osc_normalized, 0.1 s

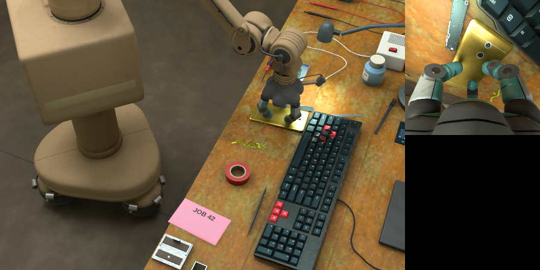R 457 -533 32, 0 0 -100, -65 -76 0, 40, tips 0 -30 119, 26 15 120, -26 15 120. Camera -65 -1401 1080, 21 62 -75, 94 -35 -2

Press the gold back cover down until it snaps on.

[0.000, 0.001, -0.006, 0.000, 0.000, 0.000, 0.40, 0.000, 0.000, 0.000, 0.000, 0.000, 0.000, 0.000, 0.000, 0.000]
